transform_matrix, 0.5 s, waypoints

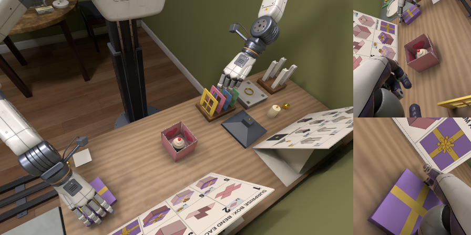R 546 -383 22, -7 -2 -100, 93 36 -7, 96, tips 15 -6 124, 26 144 97, 5 126 120, -16 136 106, -36 121 88. L 471 206 220, 0 0 -100, -26 97 0, 15, tips 17 -25 106, 17 -68 108, 6 -44 74, -10 -40 66, -22 -39 60. Camera 796 -249 687, -48 36 -80, 50 86 8
right matrix: -0.363 0.929 -0.067 0.546 0.932 0.362 -0.024 -0.383 0.002 -0.071 -0.997 0.022; gripper: 0.096; thumb: 0.015 -0.006 0.124; index: 0.026 0.144 0.097; middle: 0.005 0.126 0.120; ring: -0.016 0.136 0.106; little: -0.036 0.121 0.088
left matrix: -0.965 -0.262 -0.002 0.471 -0.262 0.965 0.003 0.206 0.001 0.003 -1.000 0.220; gripper: 0.015; thumb: 0.017 -0.025 0.106; index: 0.017 -0.068 0.108; middle: 0.006 -0.044 0.074; ring: -0.010 -0.040 0.066; little: -0.022 -0.039 0.060

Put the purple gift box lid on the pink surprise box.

right matrix: -0.363 0.930 -0.066 0.547 0.932 0.362 -0.024 -0.384 0.002 -0.071 -0.997 0.048; thumb: 0.016 -0.006 0.124; index: 0.027 0.146 0.094; middle: 0.004 0.126 0.120
left matrix: -0.965 -0.262 -0.001 0.471 -0.262 0.965 0.003 0.206 0.001 0.003 -1.000 0.220; gripper: 0.016; index: 0.017 -0.068 0.107; middle: 0.007 -0.044 0.074; ring: -0.010 -0.041 0.066; little: -0.021 -0.039 0.059
